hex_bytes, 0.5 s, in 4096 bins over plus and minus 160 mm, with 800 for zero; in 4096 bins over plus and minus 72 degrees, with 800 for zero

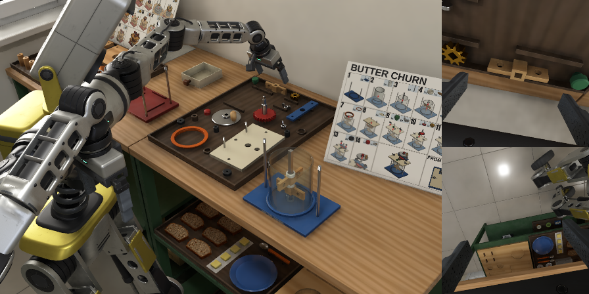R -260 638 747, 0 100 0, -71 0 70, 110. L 118 885 1668, 30 91 29, -69 0 72, 110. Base. Camera 970, -4 58 81, 100 7 0

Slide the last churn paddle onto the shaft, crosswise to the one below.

8008008008008008000007BF8438AC8067F67FD000800800800
